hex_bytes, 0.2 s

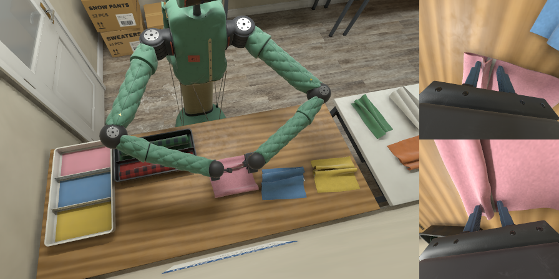R 23 1245 383, -6 97 25, 20 26 -94, 36. L 234 1247 427, -5 97 25, 20 25 -95, 36. Base. Camera 1272, 1 90 43, 100 -1 0

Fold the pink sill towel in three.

8018077E37ED8007FEAC37FD8077DC7ED801800ACB800800800
